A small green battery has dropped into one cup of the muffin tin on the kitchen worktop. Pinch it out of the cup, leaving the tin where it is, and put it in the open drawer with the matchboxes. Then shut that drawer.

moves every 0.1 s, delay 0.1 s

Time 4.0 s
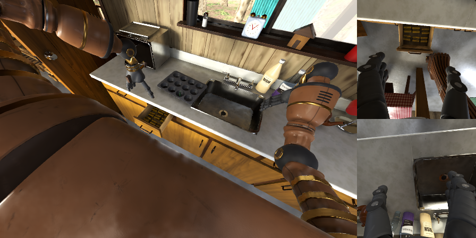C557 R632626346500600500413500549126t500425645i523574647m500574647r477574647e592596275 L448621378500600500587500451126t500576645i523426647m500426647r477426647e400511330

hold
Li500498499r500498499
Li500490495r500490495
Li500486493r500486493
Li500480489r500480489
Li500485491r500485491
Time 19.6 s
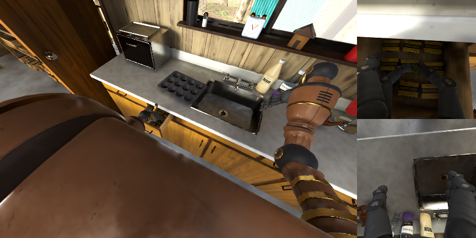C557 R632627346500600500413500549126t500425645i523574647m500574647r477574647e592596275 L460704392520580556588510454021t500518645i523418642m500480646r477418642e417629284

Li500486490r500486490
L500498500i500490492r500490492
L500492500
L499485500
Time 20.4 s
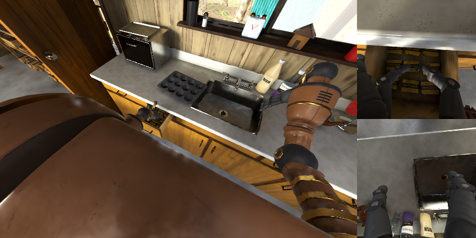C557 R632627346500600500413500549126t500425645i523574647m500574647r477574647e592596275 L460692392520580556588510454025t500522645i523398629m500480646r477398629e411626284

L500485500
hold
hold
hold
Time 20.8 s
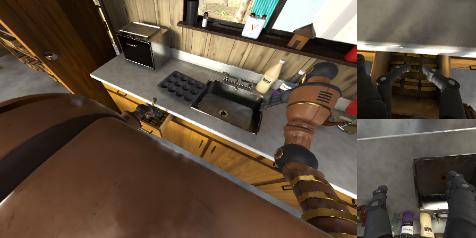C557 R632627346500600500413500549126t500425645i523574647m500574647r477574647e592596275 L460689392520580556588510454025t500522645i523398629m500480646r477398629e409624285

hold
hold
L502492489
L504485477
L505484465501502499500
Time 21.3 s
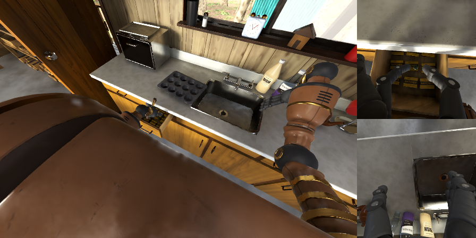C557 R632627346500600500413500549126t500425645i523574647m500574647r477574647e592596275 L460685387520580556588510454025t500522645i523398629m500480646r477398629e406623281

L506487456501505499500
L507492451500508499500
L507497449500510498500
L507500448500511498500
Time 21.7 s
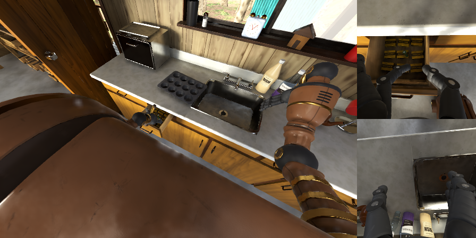C557 R632626346500600500413500549126t500425645i523574647m500574647r477574647e593596275 L464682363529579554582509443025t500522645i523398629m500480646r477398629e395617269

L508501448500511498500
L508500448500511498500
L508501447500511498500
L507505448500511498500
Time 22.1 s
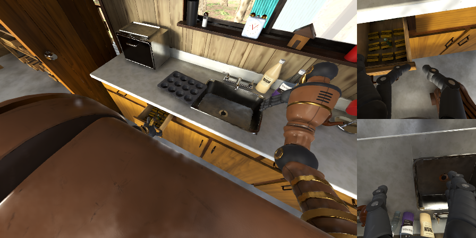C557 R632627346500600500413500549126t500425645i523574647m500574647r477574647e592596275 L467682343538578549573508432025t500522645i523398629m500480646r477398629e389611254

L507512452501510498500
L505527464500508498500
L503541477500505499500
L502549489
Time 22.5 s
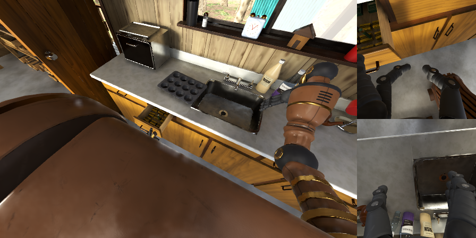C557 R632626346500600500413500549126t500425645i523574647m500574647r477574647e593596276 L470693327545577545565507424025t500522645i523398629m500480646r477398629e396612239

L501550498
L503542506499501500500
L506531512
L509517517
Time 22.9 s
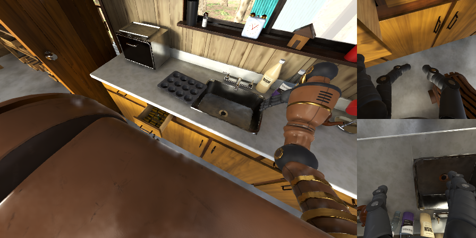C557 R632627346500600500413500549126t500425645i523574647m500574647r477574647e592596275 L471712328546577544564506423025t500522645i523398629m500480646r477398629e408621240

L511505520500500500500
L513500523500501500500
L515499527501501499500i500498499
L518499534501502499500
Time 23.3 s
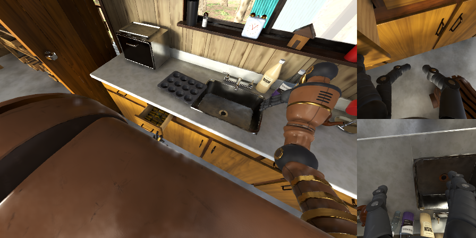C557 R632626346500600500413500549126t500425645i523574647m500574647r477574647e593596275 L477713339547576545564506423025t500522645i523397629m500480646r477398629e413627247

L521499539501503499500i500500501
L522499542
L522499542501503500500i500501501
L521499539501503500500
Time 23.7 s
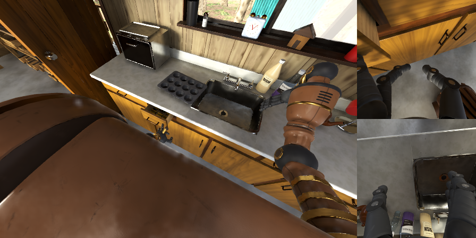C557 R632626346500600500413500549126t500425645i523574647m500574647r477574647e592596275 L486713356549575544561507421025t500522645i523396628m500480646r477398629e423633261

L519499535501503499500
L516499529
L513499523i500500499
L510499517500501500500
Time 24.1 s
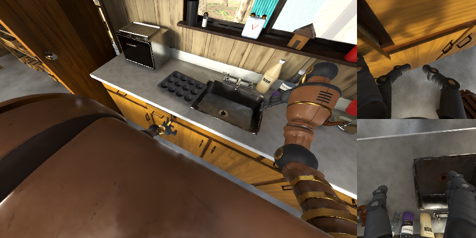C557 R632627346500600500413500549126t500425645i523574647m500574647r477574647e592596275 L493713369551574544560506420025t500522645i523396628m500480646r477398629e431635272

L507499514500502500500i500501501
L506500511i500502502
L504500509i500501501
L503500505i500503503
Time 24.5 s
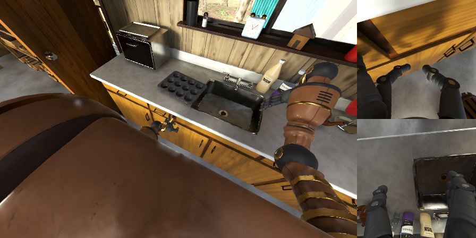C557 R632627346500600500413500549126t500425645i523574647m500574647r477574647e592596275 L496713374552574543559506419025t500522645i523396628m500480646r477398629e434635277

Li500503503
hold
hold
L501499502
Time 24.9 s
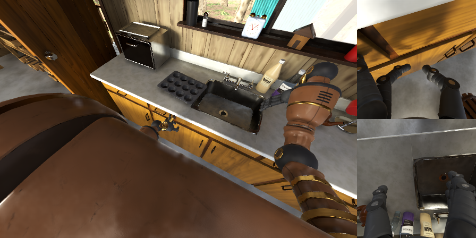C557 R632626346500600500413500549126t500425645i523574647m500574647r477574647e592596275 L497713375551574543559507419025t500522645i523397629m500480646r477398629e435635278

L501500503
R500500500 L501500503i500501501
hold
hold
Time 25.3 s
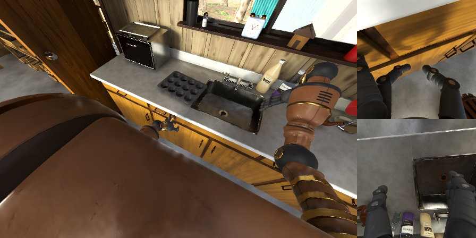C557 R632626346500600500413500549126t500425645i523574647m500574647r477574647e592596276 L497713375551574544559507420025t500522645i523398629m500480646r477398629e435635278

L496499493
L491499483
L485497473
L482493468i500500499
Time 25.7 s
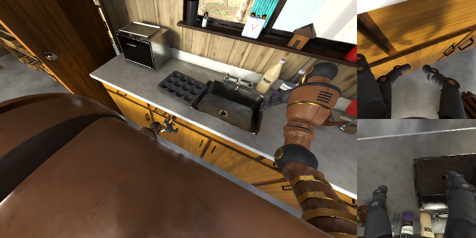C557 R632627346500600500413500549126t500425645i523574647m500574647r477574647e592596275 L493713368551574543559507419025t500522645i523398630m500480646r477398629e430635272

L480487464
L480482463i500499499
L482482467i500496496
L485484472i500496496
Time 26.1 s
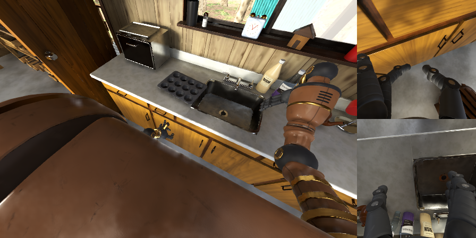C557 R632627346500600500413500549126t500425645i523574647m500574647r477574647e593596275 L485706353551574543558507419025t500522645i523400632m500480646r477398629e417630259

L488488478
L491491484i500496496
L495495491i500496496
hold
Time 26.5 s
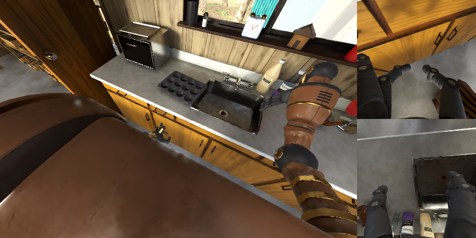C557 R632627346500600500413500549126t500425645i523574647m500574647r477574647e593596275 L480702346551574543558507419025t500522645i523401632m500480646r477398629e409626253

hold
hold
hold
hold
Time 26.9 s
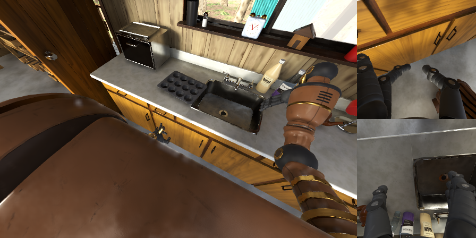C557 R632627346500600500413500549126t500425645i523574647m500574647r477574647e592596275 L480702346552574543558506419025t500522645i523401632m500480646r477398629e409626253

hold
hold
hold
hold
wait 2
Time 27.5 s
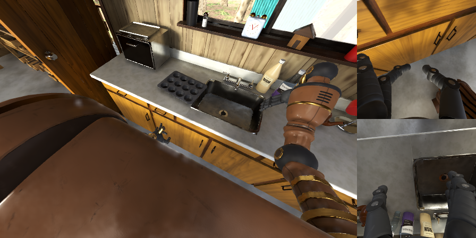C557 R632627346500600500413500549126t500425645i523574647m500574647r477574647e592596275 L480702346552574543558506419025t500522645i523401632m500480646r477398629e409626253

hold
hold
hold
hold
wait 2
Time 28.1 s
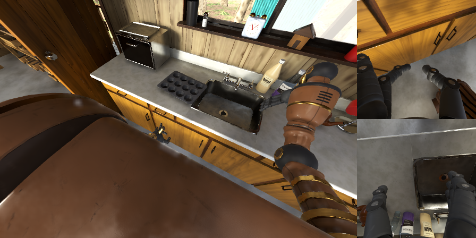C557 R632627346500600500413500549126t500425645i523574647m500574647r477574647e592596275 L481702346552574543558506419025t500522645i523401632m500480646r477398629e409626253

done
